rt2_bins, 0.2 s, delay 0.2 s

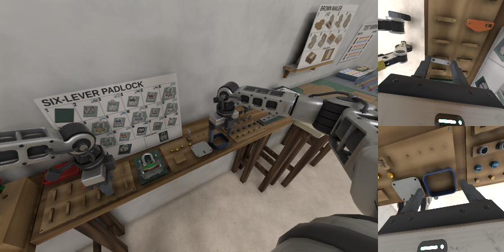R 475 -355 54, 0 0 -100, 6 -100 0, 91. L 445 102 46, 0 0 -100, 100 -5 0, 49. Base. Camera 117 -36 492, 70 -32 -64, -42 -91 0

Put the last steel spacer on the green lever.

0 128 128 128 128 128 128 44 133 103 136 128 128 63 153 128 128 128
